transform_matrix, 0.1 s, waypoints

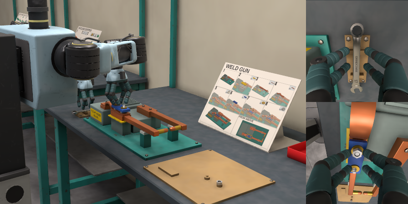R 437 119 130, 0 -17 -99, 100 3 0, 20, tips 18 -18 131, 19 18 131, -19 19 131, -19 -18 131. L 449 427 40, 0 0 -100, 11 99 0, 27, tips 19 22 131, 19 -22 131, -19 -22 131, -19 22 131. Base. Camera -527 -1288 611, 61 75 -27, 78 -63 1
right matrix: -0.028 1.000 0.001 0.437 0.986 0.027 -0.167 0.119 -0.167 -0.004 -0.986 0.130; gripper: 0.020; thumb: 0.018 -0.018 0.131; index: 0.019 0.018 0.131; middle: -0.019 0.019 0.131; ring: -0.019 -0.018 0.131
left matrix: -0.994 0.111 -0.003 0.449 0.111 0.994 -0.002 0.427 0.003 -0.003 -1.000 0.040; gripper: 0.027; thumb: 0.019 0.022 0.131; index: 0.019 -0.022 0.131; middle: -0.019 -0.022 0.131; ring: -0.019 0.022 0.131
base: 0.000 0.000 0.000

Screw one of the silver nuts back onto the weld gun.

right matrix: -0.610 0.785 0.108 0.446 0.773 0.620 -0.137 0.121 -0.175 0.000 -0.985 0.130; gripper: 0.015; thumb: 0.018 -0.016 0.131; index: 0.019 0.015 0.130; middle: -0.019 0.015 0.130; ring: -0.019 -0.014 0.130
left matrix: -0.993 0.121 0.003 0.449 0.121 0.993 -0.001 0.426 -0.003 -0.001 -1.000 0.041; ring: -0.019 0.022 0.132
